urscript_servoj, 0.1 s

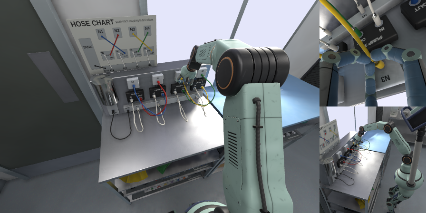R joints 14 31 74 14 40 -54, 677 -140 246, 49 1 -87, 74 51 43, 6, tips 0 -12 132, 14 -3 132, -7 -2 131. Torso joints 291. Base. Head -15 45. Camera 46 188 696, 69 -18 -70, -26 -97 0
servoj([0.2522, 0.5476, 1.2965, 0.2472, 0.6995, -0.9356])
rq_move(244)
set_thumb([0.000, -0.012, 0.132])
set_index([0.014, -0.003, 0.132])
set_middle([-0.007, -0.002, 0.131])
set_torso([0.291])
set_base([0.000, 0.000, 0.0000])
set_head([-0.2618, 0.7843])

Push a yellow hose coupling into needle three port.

servoj([0.2455, 0.5655, 1.2679, 0.2396, 0.7049, -0.9247])
rq_move(255)
set_thumb([0.000, -0.005, 0.128])
set_index([0.000, -0.001, 0.127])
set_middle([0.001, -0.001, 0.127])
set_base([0.000, 0.000, 0.0002])
set_head([-0.2637, 0.7841])
